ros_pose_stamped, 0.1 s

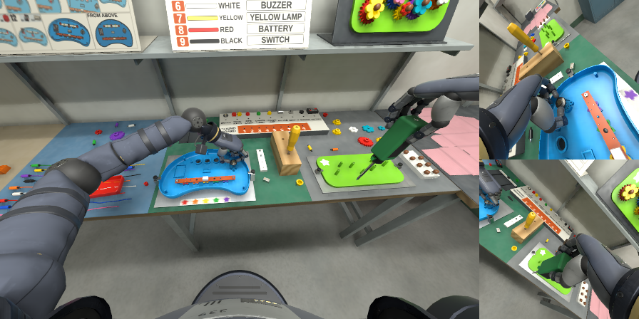R 419 -361 301, -1 0 -100, 97 23 -1, 35, tips 15 21 124, 20 71 125, 3 71 125, -12 71 121, -28 67 109. L 536 23 52, 0 -3 -100, -12 99 -3, 11, tips 17 -28 107, 18 -64 108, 6 -43 69, -10 -41 61, -21 -40 55. Base. Head 0 49. Camera 129 0 533, 66 0 -75, 0 -100 0
right_pose: {position: {x: 0.4194, y: -0.3608, z: 0.3008}, orientation: {x: -0.622, y: -0.783, z: 0.002, w: 0.003}}
right_gripper: {position: 0.0355}
right_thumb: {thumb_x: 0.0148, thumb_y: 0.0207, thumb_z: 0.1244}
right_index: {index_x: 0.0202, index_y: 0.0711, index_z: 0.1251}
right_middle: {middle_x: 0.0034, middle_y: 0.0712, middle_z: 0.1253}
right_ring: {ring_x: -0.0123, ring_y: 0.0711, ring_z: 0.1213}
right_little: {little_x: -0.0275, little_y: 0.0675, little_z: 0.1093}
left_pose: {position: {x: 0.5360, y: 0.0229, z: 0.0515}, orientation: {x: 0.061, y: -0.998, z: 0.016, w: 0.000}}
left_gripper: {position: 0.0110}
left_thumb: {thumb_x: 0.0172, thumb_y: -0.0279, thumb_z: 0.1068}
left_index: {index_x: 0.0175, index_y: -0.0645, index_z: 0.1077}
left_middle: {middle_x: 0.0063, middle_y: -0.0435, middle_z: 0.0686}
left_ring: {ring_x: -0.0098, ring_y: -0.0409, ring_z: 0.0612}
left_little: {little_x: -0.0214, little_y: -0.0401, little_z: 0.0554}
base: {forward: 0.0000, left: 0.0000, turn_left: 0.000}
head: {pan: 0.000, tilt: 0.851}

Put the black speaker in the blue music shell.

right_pose: {position: {x: 0.4190, y: -0.3608, z: 0.3019}, orientation: {x: -0.622, y: -0.783, z: 0.002, w: 0.003}}
right_gripper: {position: 0.0200}
right_thumb: {thumb_x: 0.0170, thumb_y: 0.0637, thumb_z: 0.1064}
right_index: {index_x: 0.0200, index_y: 0.0472, index_z: 0.1171}
right_middle: {middle_x: 0.0046, middle_y: 0.0577, middle_z: 0.1206}
right_ring: {ring_x: -0.0120, ring_y: 0.0645, ring_z: 0.1198}
right_little: {little_x: -0.0274, little_y: 0.0674, little_z: 0.1093}
left_pose: {position: {x: 0.5366, y: 0.0238, z: 0.0417}, orientation: {x: 0.043, y: -0.999, z: 0.013, w: 0.000}}
left_gripper: {position: 0.0089}
left_thumb: {thumb_x: 0.0170, thumb_y: -0.0284, thumb_z: 0.1059}
left_index: {index_x: 0.0176, index_y: -0.0617, index_z: 0.1063}
left_middle: {middle_x: 0.0063, middle_y: -0.0435, middle_z: 0.0690}
left_ring: {ring_x: -0.0099, ring_y: -0.0411, ring_z: 0.0613}
left_little: {little_x: -0.0211, little_y: -0.0401, little_z: 0.0554}
head: {pan: 0.002, tilt: 0.848}
